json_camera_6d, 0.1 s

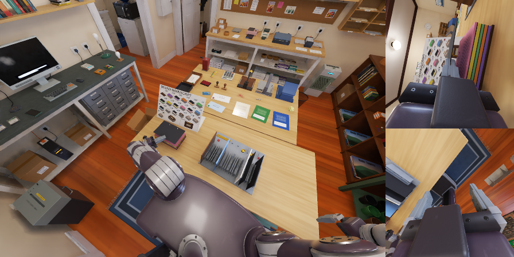R 522 391 471, 1 59 81, 39 74 -55, 94. L -219 70 984, 88 -39 27, 2 60 80, 1. Base. Head 33 54. Camera 918, 0 -59 -81
{"right": {"position": [0.522, 0.391, 0.471], "rotation": [0.919, -0.324, 0.224, 0.394, 0.740, -0.545], "gripper": 0.094}, "left": {"position": [-0.219, 0.070, 0.984], "rotation": [0.474, 0.696, -0.539, 0.020, 0.603, 0.797], "gripper": 0.001}, "base": [0.000, 0.000, 0.000], "head": [0.573, 0.937]}

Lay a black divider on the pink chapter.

{"right": {"position": [0.522, 0.391, 0.471], "rotation": [0.919, -0.323, 0.225, 0.394, 0.741, -0.544], "gripper": 0.094}, "left": {"position": [-0.218, 0.071, 0.986], "rotation": [0.477, 0.693, -0.541, 0.019, 0.607, 0.795], "gripper": 0.000}, "base": [0.000, 0.000, 0.000], "head": [0.573, 0.937]}
